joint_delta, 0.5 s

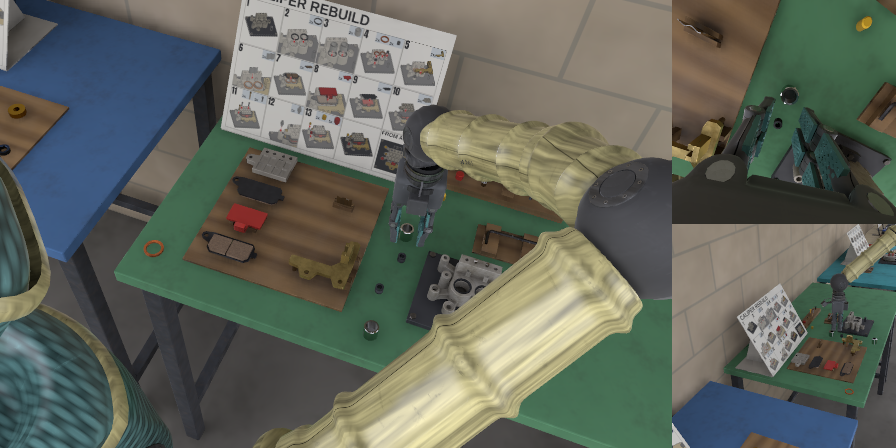R joints 135 29 31 108 125 53 27, 715 -196 64, 0 0 -100, 32 -95 0, 35. Torso joints 561. Base. Camera -6 -359 971, 57 24 -78, 46 -88 7

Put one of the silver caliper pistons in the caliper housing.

R471488501482493486501500 B500500500
